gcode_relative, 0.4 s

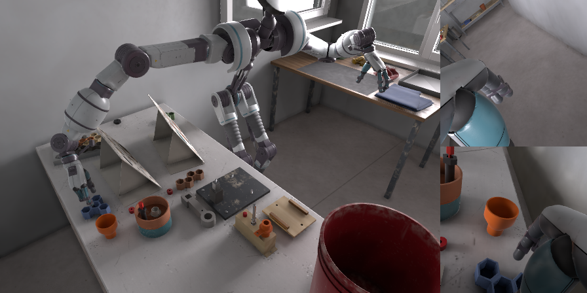R 213 -1019 96, 7 18 -98, 93 -36 0, 37, tips 22 18 153, 22 97 154, 9 54 93. L 489 436 318, 0 0 -100, -100 0 0, 119, tips 21 14 152, 30 -130 154, 6 -130 154. Base. Camera 1310 -1066 1028, -68 44 -59, 56 83 -2

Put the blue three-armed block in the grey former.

T1 G91 G1 X-1.0 Y0.1 Z-2.6 A0.2 B0.0 C0.2 S36.9
T1 M100 (thumb) 0.0 1.0 0.0
